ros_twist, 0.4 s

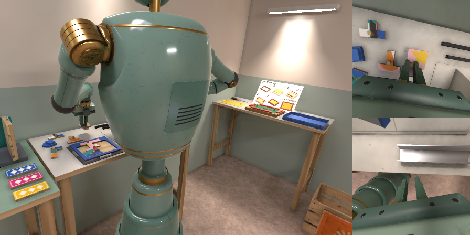R 215 -296 71, 25 7 -97, 26 -97 0, 20. L 541 68 75, 22 -1 -98, -3 -100 0, 11. Base. Camera -574 494 516, 65 -69 -32, -71 -70 8

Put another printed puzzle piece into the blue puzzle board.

right_twist: {linear: {x: 0.000, y: 0.000, z: 0.000}, angular: {x: 0.00, y: 0.00, z: 0.00}}
right_gripper: {position: 0.020}
left_twist: {linear: {x: -0.130, y: 0.064, z: 0.008}, angular: {x: 0.00, y: 0.01, z: -0.02}}
left_gripper: {position: 0.000}
cmd_vel: {linear: {x: 0.000, y: 0.000}, angular: {z: 0.000}}
